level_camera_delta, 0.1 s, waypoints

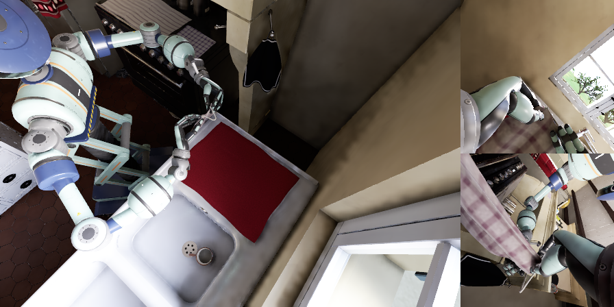R -94 719 472, 73 -22 64, -68 -23 70, 0, tips 16 39 126, 21 52 126, 3 49 125, -12 47 122. L -50 716 523, -14 17 -98, -99 -6 13, 0, tips 15 -39 125, 21 -52 126, 1 -51 127, -12 -48 122. Camera 1842, 4 91 41, 100 -4 0

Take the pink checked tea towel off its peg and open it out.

R528521470503509508501t503536482i497478489m502492496r500500500 L530520471502494501500t505466484i498522490m503512494r500500500
